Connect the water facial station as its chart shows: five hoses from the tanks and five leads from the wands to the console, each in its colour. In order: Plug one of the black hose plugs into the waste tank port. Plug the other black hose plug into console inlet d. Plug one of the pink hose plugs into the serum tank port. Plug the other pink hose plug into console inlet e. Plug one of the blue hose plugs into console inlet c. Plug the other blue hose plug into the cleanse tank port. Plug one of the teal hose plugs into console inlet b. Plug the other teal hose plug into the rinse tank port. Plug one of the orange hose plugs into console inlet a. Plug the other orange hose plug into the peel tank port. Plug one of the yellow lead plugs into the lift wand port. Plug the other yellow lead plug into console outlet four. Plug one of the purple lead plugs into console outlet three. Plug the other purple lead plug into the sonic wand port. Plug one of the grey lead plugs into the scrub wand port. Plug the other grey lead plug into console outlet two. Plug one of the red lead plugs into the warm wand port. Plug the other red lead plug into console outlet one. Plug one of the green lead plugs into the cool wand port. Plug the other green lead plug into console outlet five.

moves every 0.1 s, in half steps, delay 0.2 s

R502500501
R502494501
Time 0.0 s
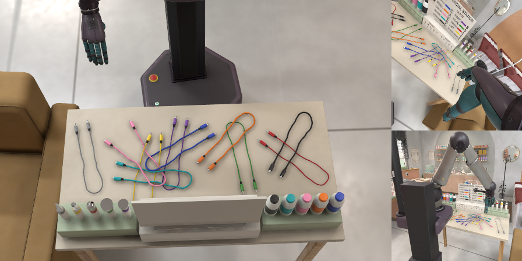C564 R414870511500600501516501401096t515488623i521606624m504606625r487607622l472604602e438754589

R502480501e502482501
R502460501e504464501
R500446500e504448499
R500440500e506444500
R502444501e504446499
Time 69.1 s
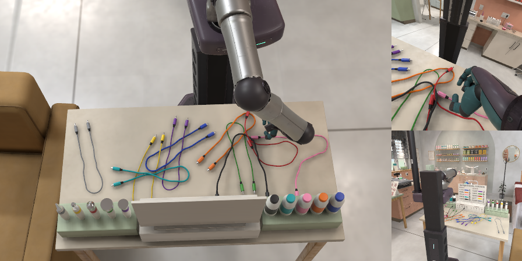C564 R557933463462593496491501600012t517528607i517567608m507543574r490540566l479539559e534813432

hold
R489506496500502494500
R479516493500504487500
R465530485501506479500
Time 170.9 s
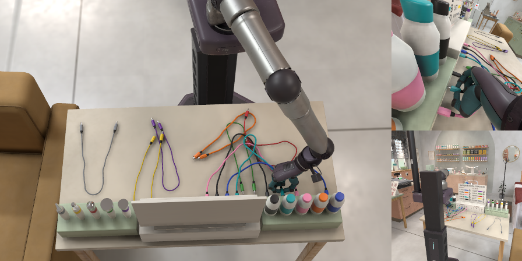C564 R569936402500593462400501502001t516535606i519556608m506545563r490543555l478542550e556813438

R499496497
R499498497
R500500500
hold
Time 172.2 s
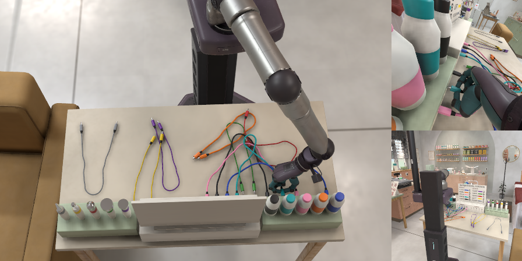C564 R570937402500593463400500502001t516535606i519556608m506545563r490543555l478542550e556814439

R500496500
R502498501
R502498501
R501496503
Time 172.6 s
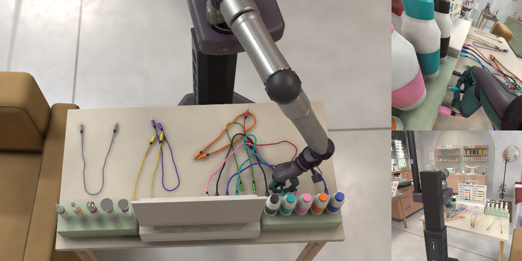C564 R570937402500593463400500502001t516535606i519556608m506545563r490543555l478542550e556814439

R502496501
R501498498
R499500497
R497500497
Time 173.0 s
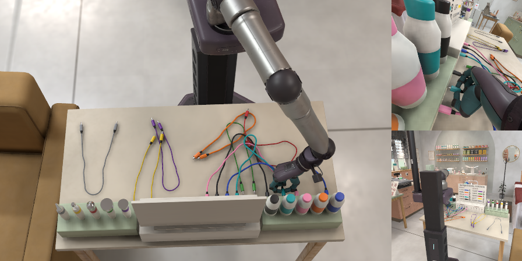C564 R570936402500593463400500502001t516535606i519556608m506545563r490543555l478542550e557814439

R497498497
hold
R498496499
hold
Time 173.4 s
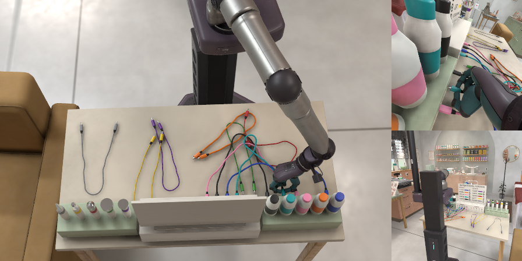C564 R570937402500593463400501502001t516535606i519556608m506545563r490543555l478542550e557814439

R499496502
R499494504
R497492501
R497494501
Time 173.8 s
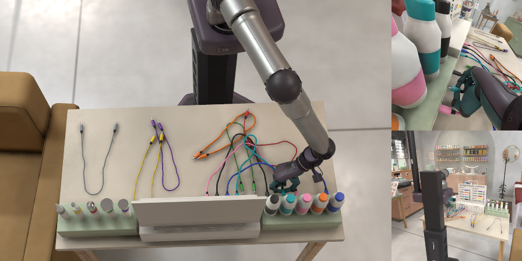C564 R570936402500593463400501502001t516535606i519556608m506545563r490543555l478542550e557814439

R497496503
hold
R498498499
R498498495
R498498493
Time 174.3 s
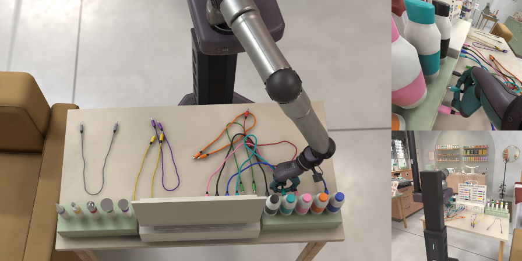C564 R570936403500593463400501502001t516535606i519556608m506545563r490543555l478542550e556813439

R498498493
hold
R498498495
R496498499
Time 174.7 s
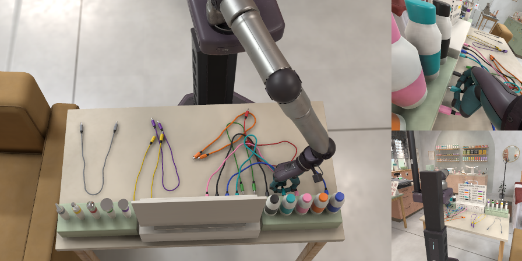C564 R570936402500593463400500502001t516535606i519557608m506545563r490543555l478542550e556813439

hold
R497496497
hold
R498498495
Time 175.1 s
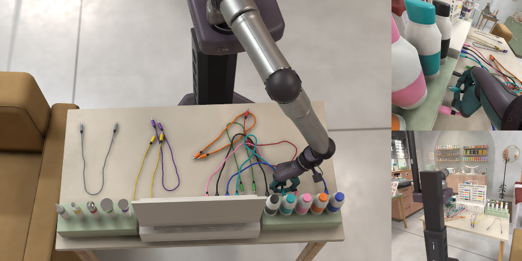C564 R570936402500593463400501502001t516535606i519556608m506545563r490543555l478542550e556813439

R498498493
R496496494
R494496498
R495498496
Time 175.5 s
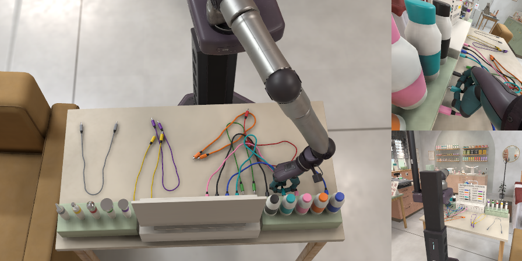C564 R570936402500593463400500502001t515535606i519557608m506545563r490543555l478542550e556813439

hold
hold
R498498495
hold
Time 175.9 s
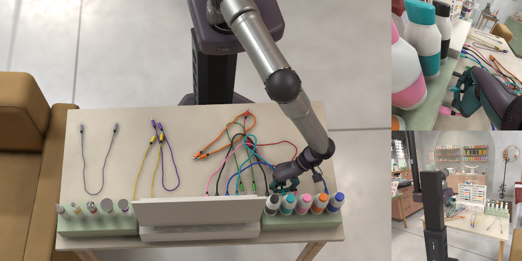C564 R570936402500593463400501502001t515535606i519556608m506545563r490543555l478542550e556813438

R492498497
R494498498
R496498499
R499498497
R499498496t507521487
hold
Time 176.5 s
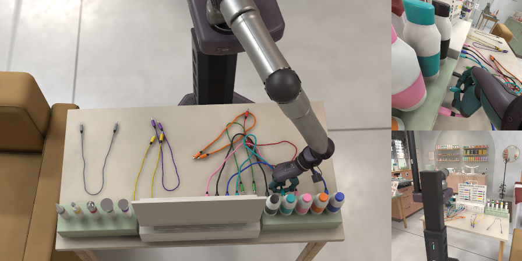C564 R570936402500593463400501502001t515535606i519556608m506545563r490543555l478542550e556813438

R498496495
R493498495
R492500497
R492500499
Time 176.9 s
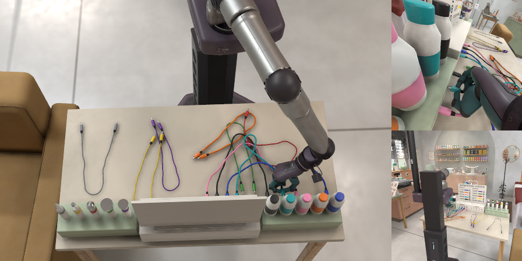C564 R570936402500593463400500502001t516535606i519556608m506545563r490543555l478542550e556813438

R493500502
R494500500
R496502501
R497504503
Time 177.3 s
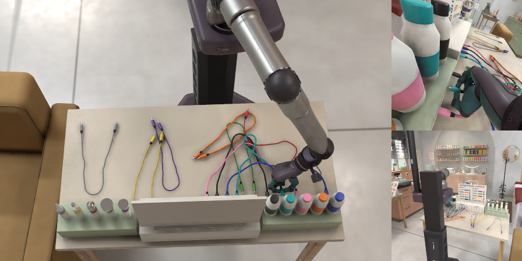C564 R569936402500593463400501502001t516535606i519556608m506545563r490543555l478542550e556813438

R497502501
R499500497
Rt503521487
R499498496
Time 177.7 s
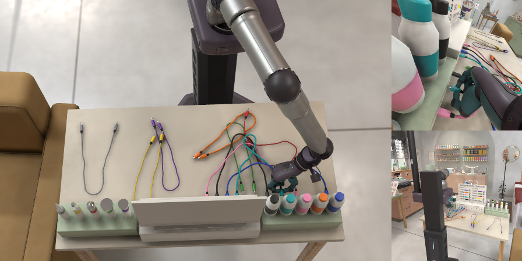C564 R569936402500593462400501502001t517535606i519556608m506545563r490543555l478542550e556814438

hold
R500500500
R502502501
hold
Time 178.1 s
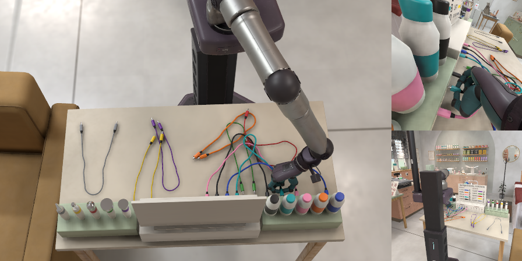C564 R569936402500593463400500502001t516535606i519557608m506545563r490543555l478542550e556814438

R503502503
hold
R499500502
R496498499
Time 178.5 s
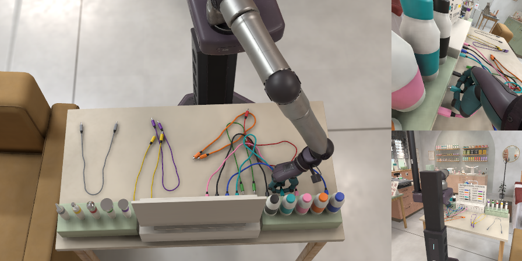C564 R569937402500593462400500502001t516535606i519556608m506545563r490543555l478542550e556814438

R497498497
R496498492
hold
hold
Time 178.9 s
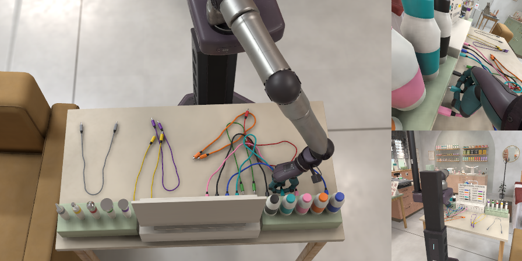C564 R569937402500593463400500502001t516535606i519556608m506545563r490543555l478542550e556814438

R499496497
R500498500
hold
R499500497
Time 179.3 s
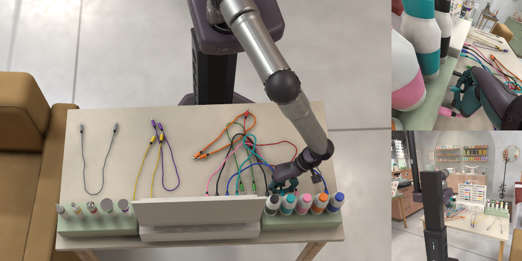C564 R569937402500593463400500502001t515535606i519557608m506545563r490543555l478542550e556815438

R499500496
hold
R498498493
R499498496
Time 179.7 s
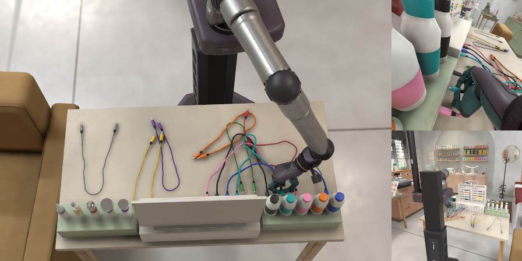C564 R569937402500593463400500502001t515535606i519557608m506545563r490543555l478542550e556815438

R503496497
hold
R501496496
hold
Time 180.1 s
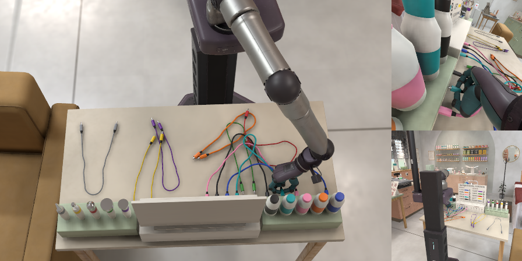C564 R570937402500593463400500502001t515535606i519557608m506545563r490543555l478542550e556815439

hold
hold
R501496498
R502496501
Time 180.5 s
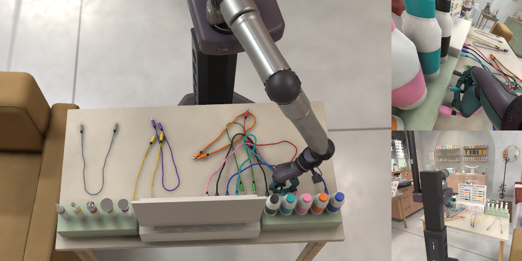C564 R570937402500593463400500502001t515535606i519557608m506545563r490543555l478542550e556815439

R501496498
R499498497
R498498495
hold
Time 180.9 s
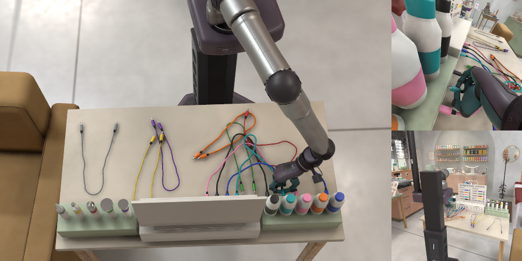C564 R570937402500593463400500502001t515535606i519557608m506545563r490543555l478542550e556815439

hold
R501496498
hold
hold
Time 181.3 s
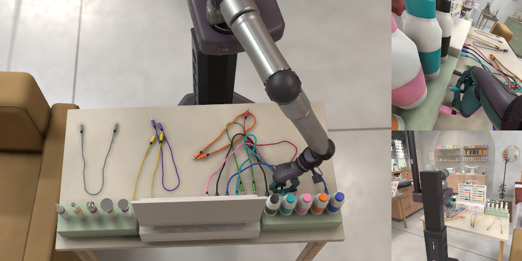C564 R570937402500593463400500502001t515535606i519557608m506545563r490543555l478542550e556815439

R499496496
hold
R498496493
R499496496
R503492497
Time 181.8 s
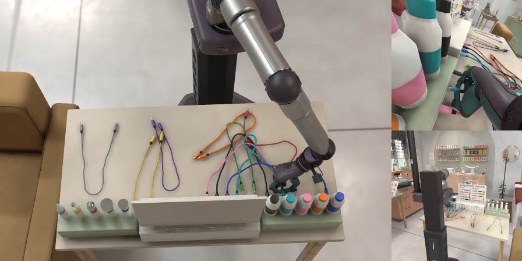C564 R570937402500593463400500502001t515535606i519557608m506545563r490543555l478542550e556815439

R499496497
hold
R495500496
hold
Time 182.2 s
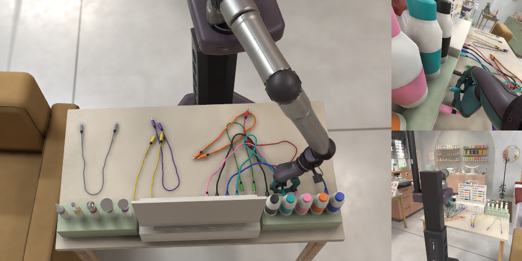C564 R571936402500593463400501502001t515535606i519557608m506545563r490543555l478542550e557814439

R498498495
hold
R499494497
R498494499
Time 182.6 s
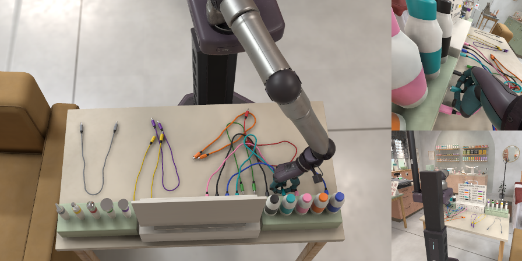C564 R570937402500593463400501502001t515535606i519557608m506545563r490543555l478542550e556815439

R497496497
Rt507521487
R498498495
hold
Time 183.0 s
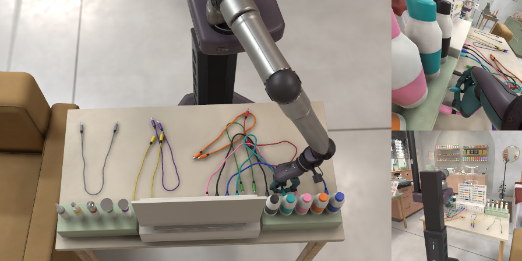C564 R570936402500593463400500502001t515535606i519557608m506545563r490543555l478542550e556814439

R498496495
hold
hold
R497496503
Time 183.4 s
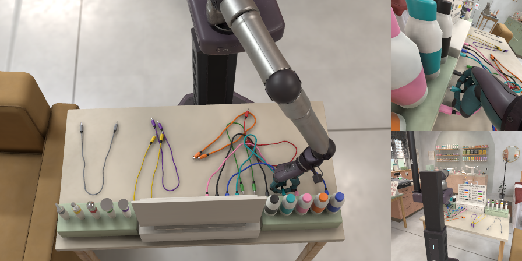C564 R570936402500593463400500502001t515535606i519556608m506545563r490543555l478542550e556814439

R497496509
R499496510
R499498510
hold
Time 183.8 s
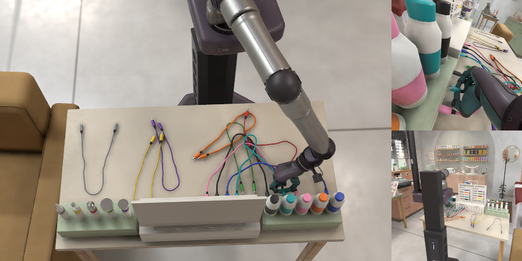C564 R570936402500593462400500502001t516535606i519556608m506545563r490543555l478542550e556814439

hold
hold
hold
R493502502500498500500
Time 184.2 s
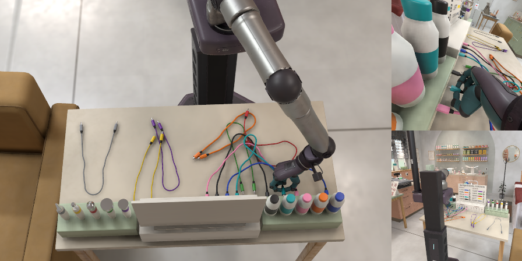C564 R570936403500593463400501502001t517535606i519556608m506545563r490543555l478542550e557814439

R489504500500494500500
R490504499
R494500494
R497498490t503521487
R497498490
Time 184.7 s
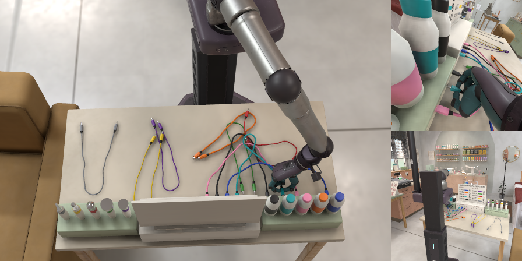C564 R569937403501593463400500499001t517535606i519556608m506545563r490543555l478542550e556814439

R496500492
R499498491
hold
hold
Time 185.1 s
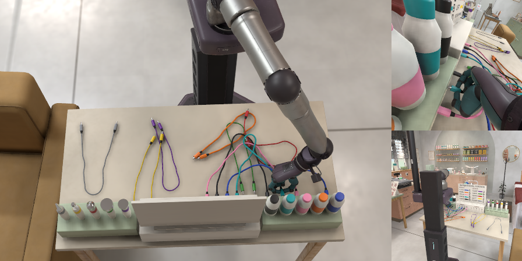C564 R569937402501593463400500499001t516535606i519557608m506545563r490543555l478542550e556814438

hold
R498498499
R498496506
R498498512
R498498516
hold
